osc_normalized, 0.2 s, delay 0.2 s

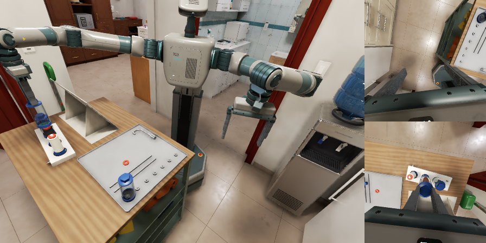R 635 -591 299, 0 0 -100, -40 -92 0, 37. L 587 345 298, 0 0 -100, 0 -100 0, 128. Base. Camera 1125 201 727, -79 -15 -60, -24 97 8

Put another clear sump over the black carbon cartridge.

[-0.005, -0.001, -0.088, 0.000, 0.000, 0.000, 0.52, 0.000, 0.000, 0.000, 0.000, 0.000, 0.000, -1.00, 0.000, 0.000, 0.000]
